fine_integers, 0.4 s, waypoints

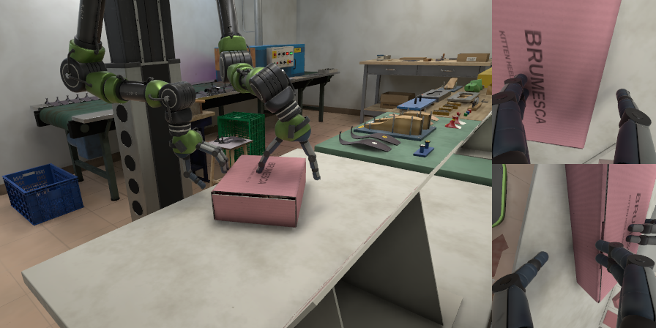R 324 -162 865, 57 23 -79, 73 30 62, 71, tips 0 -48 146, 12 40 147, -12 41 147. L 518 -78 887, -8 -3 -100, 92 37 -9, 126, tips 0 75 146, 12 -76 146, -12 -76 146. Base. Camera 924 -817 1213, -56 76 -34, 81 58 -4
32360,-16227,86461,14885,22148,7665,7136,0,-4820,14578,1152,4002,14699,-1152,4050,14692,51788,-7825,88664,-17246,-25582,1085,12610,0,7509,14588,1151,-7585,14596,-1151,-7633,14587,0,0,0

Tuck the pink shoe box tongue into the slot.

31959,-16395,86564,14877,22148,7667,7669,0,-4795,14579,1152,4685,14647,-1151,4610,14691,52413,-7622,89096,-17247,-25584,1048,12610,0,7507,14594,1152,-6796,14890,-1152,-6870,14880,-3,-3,-2
